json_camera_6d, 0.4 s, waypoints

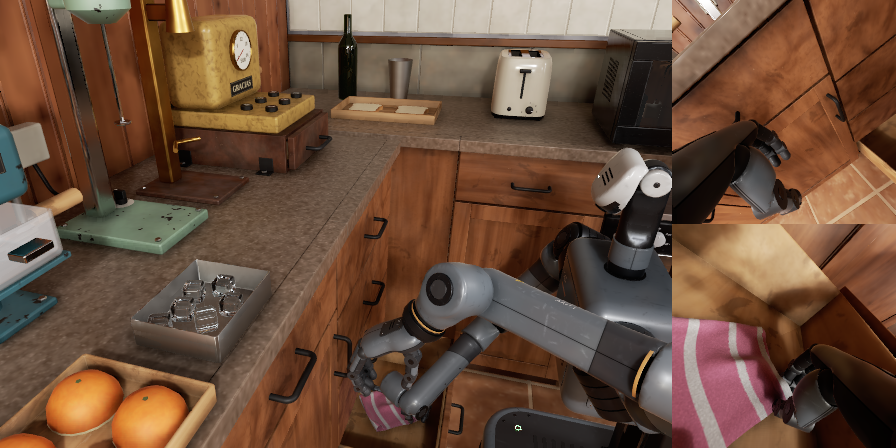R 232 581 1461, 8 92 38, 63 -34 69, 7, tips 17 36 122, 25 60 124, 6 60 124, -13 56 121. L 84 251 787, 9 90 42, 95 5 -30, 42, tips 17 -17 123, 26 -76 125, 6 -76 125, -15 -76 121. Camera 1301, -1 -90 -44
{"right": {"position": [0.232, 0.581, 1.461], "rotation": [-0.769, -0.183, 0.612, 0.634, -0.340, 0.695], "gripper": 0.007, "thumb": [0.017, 0.036, 0.122], "index": [0.025, 0.060, 0.124], "middle": [0.006, 0.060, 0.124], "ring": [-0.013, 0.056, 0.121]}, "left": {"position": [0.084, 0.251, 0.787], "rotation": [0.294, -0.430, 0.854, 0.952, 0.052, -0.301], "gripper": 0.042, "thumb": [0.017, -0.017, 0.123], "index": [0.026, -0.076, 0.125], "middle": [0.006, -0.076, 0.125], "ring": [-0.015, -0.076, 0.121]}}

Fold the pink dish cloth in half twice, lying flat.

{"right": {"position": [0.235, 0.570, 1.456], "rotation": [-0.782, -0.180, 0.597, 0.619, -0.336, 0.709], "gripper": 0.011, "thumb": [0.017, 0.033, 0.123], "index": [0.025, 0.060, 0.124], "middle": [0.006, 0.060, 0.125], "ring": [-0.014, 0.056, 0.121]}, "left": {"position": [0.084, 0.251, 0.788], "rotation": [0.294, -0.430, 0.854, 0.952, 0.051, -0.302], "gripper": 0.042, "thumb": [0.017, -0.017, 0.123], "index": [0.026, -0.076, 0.125], "middle": [0.006, -0.076, 0.124], "ring": [-0.015, -0.076, 0.121]}}
